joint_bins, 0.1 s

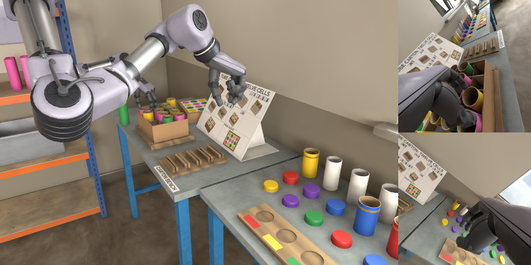R joints -6 49 132 34 -79 32, 438 -381 1134, 1 1 -100, 100 -1 1, 21, tips 15 29 124, 22 65 125, 5 65 125, -11 40 66, -27 37 60. L joints -5 23 106 50 -75 -50, 415 299 925, 1 1 -100, -58 81 0, 56, tips 15 -11 124, 24 -82 125, 5 -82 126, -11 -41 61, -27 -39 55. Torso joints 618. Base. Camera 36 -1027 1374, 41 82 -40, 89 -46 -4

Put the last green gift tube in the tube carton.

128 129 128 128 128 128 55 128 128 128 128 128 128 128 128 128 128 128 128 128 128 128 128 142 123 148 128 113 172 128 129 128 128 128 128 128 127 128 128 128 128 128 129 130 128 128 128 128
